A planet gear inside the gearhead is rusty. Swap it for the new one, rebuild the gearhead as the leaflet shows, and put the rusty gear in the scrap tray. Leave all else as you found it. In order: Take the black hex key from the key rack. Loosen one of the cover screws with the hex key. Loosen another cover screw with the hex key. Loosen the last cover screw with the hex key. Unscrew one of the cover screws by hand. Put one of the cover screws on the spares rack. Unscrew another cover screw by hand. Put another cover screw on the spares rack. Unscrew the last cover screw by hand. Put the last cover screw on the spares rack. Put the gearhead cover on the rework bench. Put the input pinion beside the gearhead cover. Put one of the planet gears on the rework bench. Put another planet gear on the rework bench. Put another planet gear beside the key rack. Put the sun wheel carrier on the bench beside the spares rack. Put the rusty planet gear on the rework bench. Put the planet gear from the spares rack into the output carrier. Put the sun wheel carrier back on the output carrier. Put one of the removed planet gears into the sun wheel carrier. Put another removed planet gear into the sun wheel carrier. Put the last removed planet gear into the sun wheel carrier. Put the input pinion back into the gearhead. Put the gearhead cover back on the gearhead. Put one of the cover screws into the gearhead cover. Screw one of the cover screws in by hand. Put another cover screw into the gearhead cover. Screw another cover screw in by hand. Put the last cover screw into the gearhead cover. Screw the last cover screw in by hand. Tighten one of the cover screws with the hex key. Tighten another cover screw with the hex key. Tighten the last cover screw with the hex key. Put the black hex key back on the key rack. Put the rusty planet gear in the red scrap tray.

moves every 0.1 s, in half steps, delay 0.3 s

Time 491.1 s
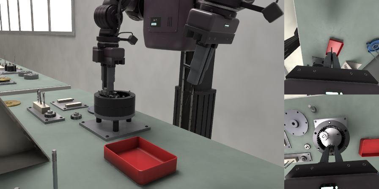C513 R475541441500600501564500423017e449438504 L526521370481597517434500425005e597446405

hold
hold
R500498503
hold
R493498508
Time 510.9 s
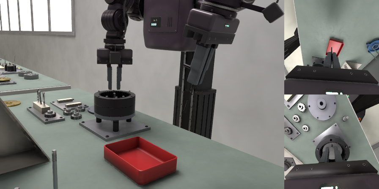C513 R479543453501600500599500516016e439446510 L526521370480597517434500425005e597446405

R501510504
R500508503
R500508503
R500508503
R500508503
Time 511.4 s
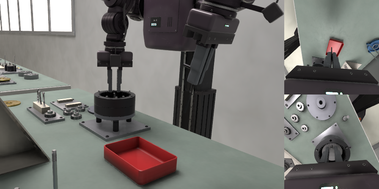C513 R479545452501600500599500516016e440448510 L526521370481597517434500425005e597446405

R500508503
R500510503
R500510503
R501508504
R501508504
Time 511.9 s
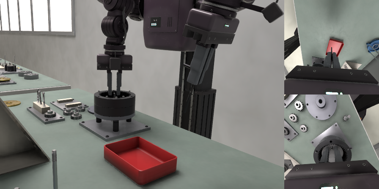C513 R479547452500600500599500516016e440449509 L526521370481597517434500425005e597446405

hold
hold
hold
R500498503500500500484
hold
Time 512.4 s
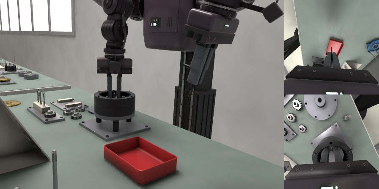C513 R479550453501600500599500516016e440450509 L526521370481597517434500425005e597446405

hold
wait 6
R501496502
R501494502
R501492502
R500492503
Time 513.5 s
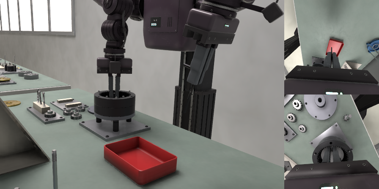C513 R478550453500600500599500516007e440450509 L526521370481597517434500425005e597446405

R501492504
R501492504
hold
hold
hold
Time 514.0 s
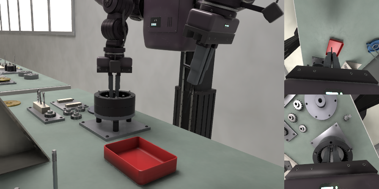C513 R479549452500600500599499516007e440450509 L526521370481597517434500425005e597447405

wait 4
R500494503
R500490503
R500484503
R501484502
R501484502
R501484504
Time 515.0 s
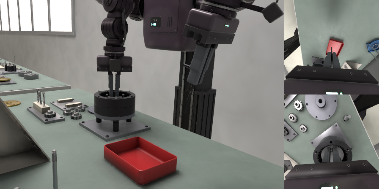C513 R478549452500600500599500516007e440449509 L526521370481597517434500425005e597447405

R501486504
R500486503
R501484502
R501484502
R501486504
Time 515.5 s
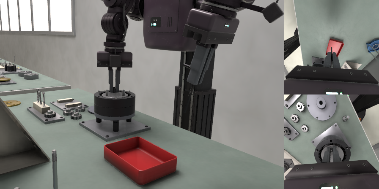C513 R479545453501600500599499516007e439448510 L526521370481597517434500425005e597447405

R501486504
R500486503
R500486503
R500486503
R501486504
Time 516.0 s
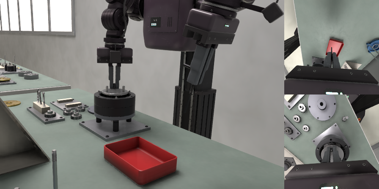C513 R479542453500600500599500516007e440446510 L526521370481597517434500425005e597447405

R501484504
R500484503
R500486503
R501486502
R501486502e506486501
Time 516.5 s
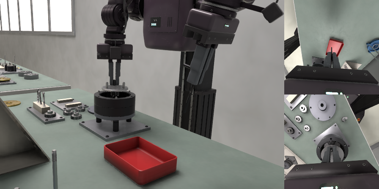C513 R479539453501600500599499516007e440444511 L526521370481597517434500425005e597447405

R500486503
R501486504e508480501
R501486504
R500486503e508484501
hold
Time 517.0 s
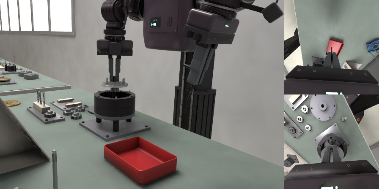C513 R478536452501600500599499516007e440442512 L526521370481597517434500425005e597447405

hold
hold
R497490502
R491480502
R482472499
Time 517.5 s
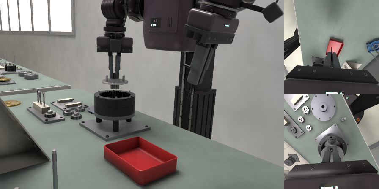C513 R478534452500600500599500516007e442438512 L526521370481597517434500425005e597447405

R470472498
R456482497
R445494495
R437500494
R437500494
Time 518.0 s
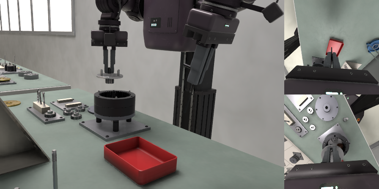C513 R473529452501600500599499516007e441436515 L526521370481597517434500425005e597447405

R438498496498500501500
R439498495
R439498495
R437498494
R437498494
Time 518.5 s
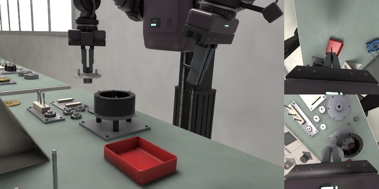C513 R456529449500600500599500516007e438436518 L526521370481597517434500425005e597447405

R442504495
R458524495
R475546497498498501500
R483558498e499530480
R484558500
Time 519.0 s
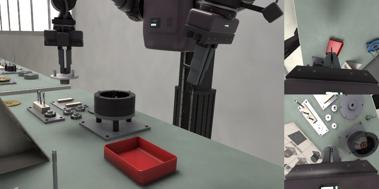C513 R439531447500600500599500516007e437437519 L526521370481597517434500425005e597447405

R491554502
R497550502
R500548503
R502546503
R502536503
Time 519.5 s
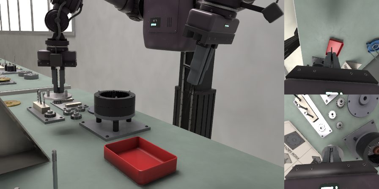C513 R435547445500600500599500517007e436445515 L526521370481597517434500425005e598447405

R501526502
R500510503498500501500
hold
hold
hold
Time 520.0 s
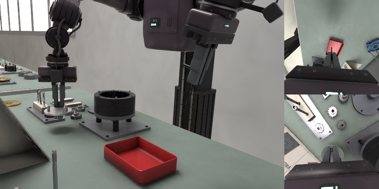C513 R435558445500600500599500517007e436452513 L526521370481597517434500425005e598447405

R501498502
R501502502
R501506504
R501508504
R500508503
R500506503
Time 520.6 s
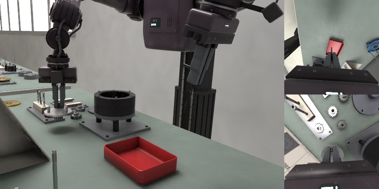C513 R435558445499600500599501517007e436453513 L526521370481597517434500425005e597447405

R500506503
R500508503
R500508503
R500508503
R501506504
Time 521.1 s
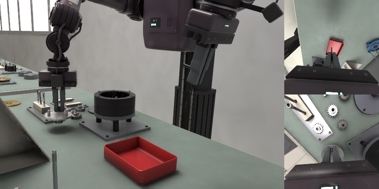C513 R435561445499600500598501517007e436455512 L526521370481597517434500425005e597447405

R501504504
hold
R501500504
R502500503
R501500502
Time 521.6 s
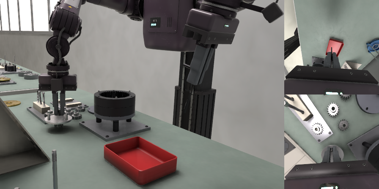C513 R435564445499600500598501517007e436457512 L526521370481597517434500425005e598447405

R501500502
hold
R501500504
R500500503
R500500503
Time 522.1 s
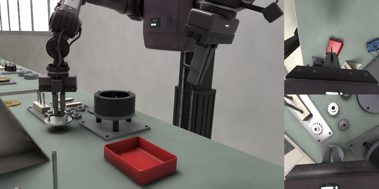C513 R435565445499600500598501517007e436457511 L526521370481597517434500425005e598447405

R500500503
hold
R501496504
hold
R501496502
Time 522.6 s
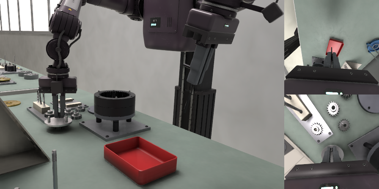C513 R435566445500600500598501517007e436458511 L526521370481597517434500425005e598447405

hold
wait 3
R500498503
hold
R500500503500500500514
R500500503500500500509
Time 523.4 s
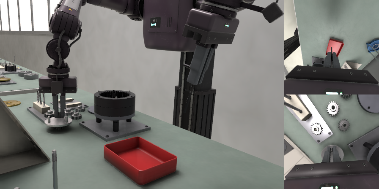C513 R435566445500600500598500517007e436458511 L526521370481597517434500425005e597447405

hold
hold
hold
hold
hold
hold
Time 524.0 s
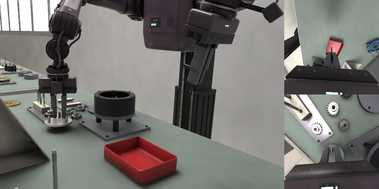C513 R435566445500600500598500517016e436458511 L526521370481597517434500425005e597447405

R501488504
R501478504
R501466504
R501458504500502500500
R504452505500514500500
R509452505500526500504
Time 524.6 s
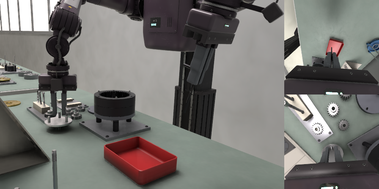C513 R435563445500600500598500517016e436457512 L526521370481597517434500425005e597447405

R512454506500530500500
R513454507500532500500
R513452507500534500500
R513452507502532499505
R513454507502532499500
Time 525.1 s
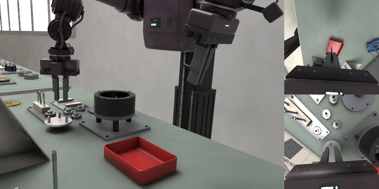C513 R437551446499600499600501498016e435451515 L526521370481597517434500425005e597447405

R513456507500534500497
R522470505500534500500
R530486502500532500500e508492491
R534496501500532500500e514488486
R536496500500532500500
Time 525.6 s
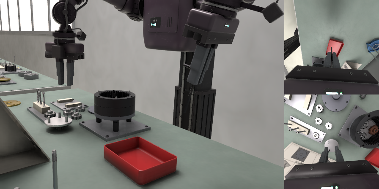C513 R441539447500600500594500466021e434446518 L526521370481597517434500425005e597447405

R536496500499532498500
R536496500499532498500e510496487
R534498501500532500500e515488483
R534496501500532500504
R534496498500534500500
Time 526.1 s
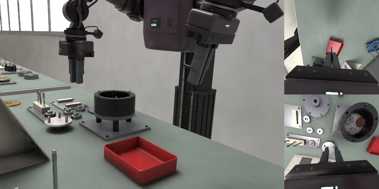C513 R450537446500600500579500439018e435445517 L526521370480597517434500425005e597447405

R536498500500534500500e513500482
R536498500500532500500
R536496500500532500500e516494485
R536496500500532500500e517490483
R533496499500532500500
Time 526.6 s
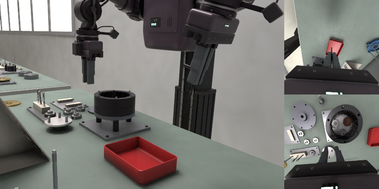C513 R459537446500600500559500419022e438443513 L526521370481597517434500425005e597447405

R534496498499534498500
R536498500499534498503e513506484
R534496501500532500500e519496482
R536496500500532500500e521492481
R538496500500532500500
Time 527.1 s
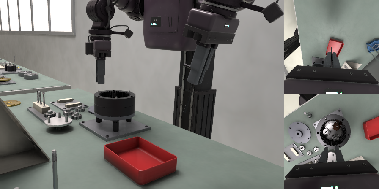C513 R469536444500600500528500404022e441443510 L526521370481597517434500425005e597446405

R534498501500532500503
R531502501500532500495e517500483
R528504500500534500500e522492485
R528508503500534500500
R525510503500532500505
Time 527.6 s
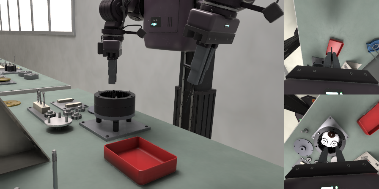C513 R479536444500600500497500400025e445442506 L526521370480597517434500425005e597446405

R520514502500526500500
R515518503499520498500
R508520504499512498500
R502522503
R501520502
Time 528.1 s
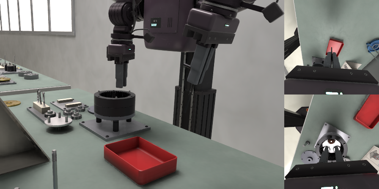C513 R485539443500600500469500405020e448444503 L526521370480597517434500425005e597447405

R502514503
R500506503
hold
hold
hold
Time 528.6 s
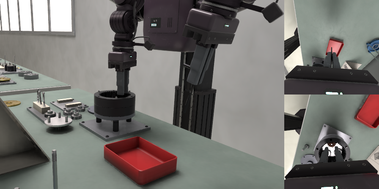C513 R486544443501600500465500406020e448448502 L526521370481597517434500425005e597447405

R499500506
R499502506
R501506504
R500508503
R500508503
R501508504
R501508504
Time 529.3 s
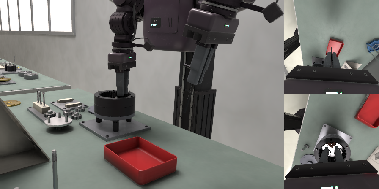C513 R486545444500600500465500406020e448448502 L526521370481597517434500425005e597447405

R501508504
R500508503
R500510503
R500510503e509500493
R501508502
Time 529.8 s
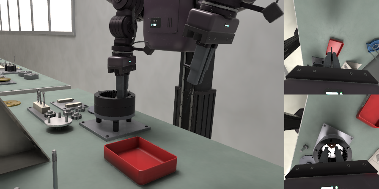C513 R486548444500600500466500406020e448450501 L526521370481597517434500425005e597447405

R502506503
R501508504
R498510504
R500510503
R500508503
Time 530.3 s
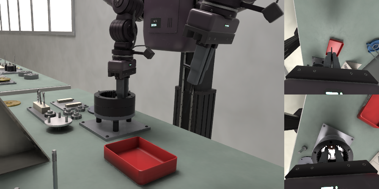C513 R486551444500600500466500406020e448450500 L526521370481597517434500425005e597447405

R500508503
R501506504
hold
hold
hold
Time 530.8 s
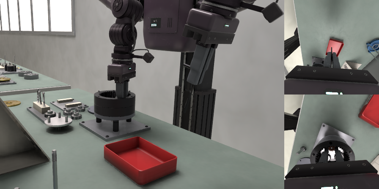C513 R486554444500600500465500406020e448452500 L526521370481597517434500425005e597447405

hold
R500500500
hold
hold
R500498503500500500480
hold
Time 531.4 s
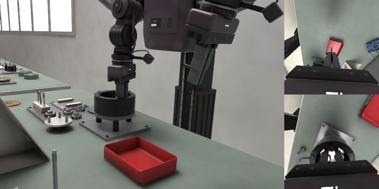C513 R486554443500600500465500406020e448453500 L526521370481597517434500425005e597447405

hold
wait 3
R500496503
R501494504
R501492504
R500492503
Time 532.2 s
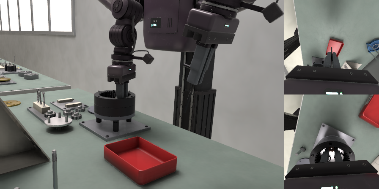C513 R486554443500600500466500406016e449453500 L526521370481597517434500425005e597447405

R500490503
R500488503
R500486503
R500486503
R501486504
